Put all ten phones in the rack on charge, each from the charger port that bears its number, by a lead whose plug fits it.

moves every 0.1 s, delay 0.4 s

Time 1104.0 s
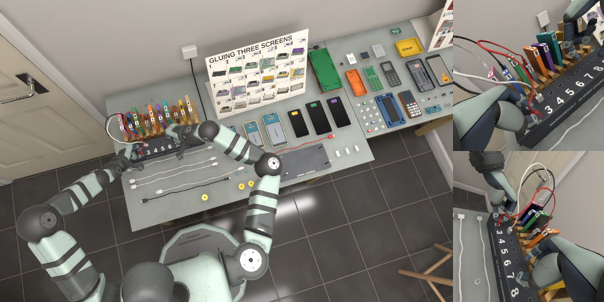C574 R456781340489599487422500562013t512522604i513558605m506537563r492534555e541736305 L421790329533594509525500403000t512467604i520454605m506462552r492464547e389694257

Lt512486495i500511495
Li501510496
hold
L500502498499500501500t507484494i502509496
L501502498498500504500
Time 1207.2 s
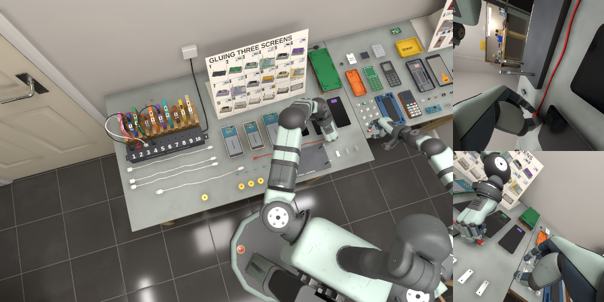C574 R654782352483599497480500598013t513521604i513558605m505536562r492534555e688713266 L621809355546588512470503595002t513472604i513450604m506464559r492466552e558719338

Lt505486495i504519492m500500497r500500498
hold
hold
L500500499m500499499r500499499
L500496499
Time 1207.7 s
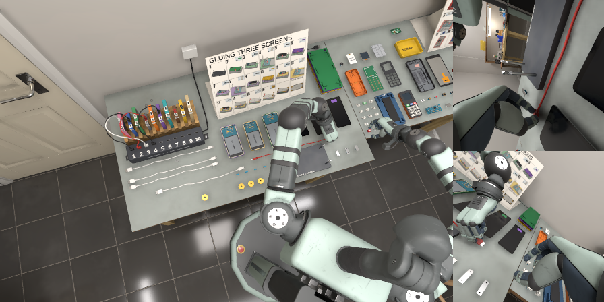C574 R654782352483599497480500598013t513521604i513558605m505536562r492534555e688713266 L621808355546588512470503595000t511468603i513451605m506464555r492466550e558719338

L500493499
L499493499t502491497i502510495r500499499
L500493499t501492497i501506497m500500501
Lt499506502i498491503m499501506r500501504
L500499498t499503502i499495503m499501510r500502508
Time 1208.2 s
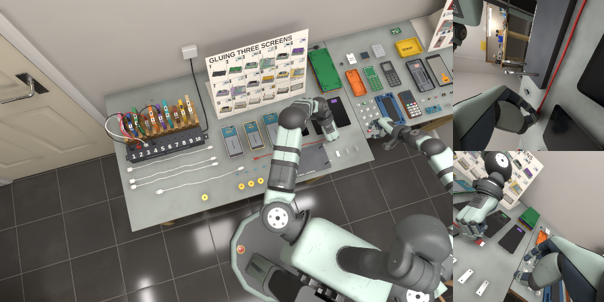C574 R655782352483599497480500598013t513521604i513558605m505536562r492534555e688713266 L622807355546588512470503595000t513464602i515459602m506463553r492465548e558718337

Lt500502502
L500500499t500499501i500502501
Lt500497500i500504500
Lt500496501i500505500
Lt501497499i501504498
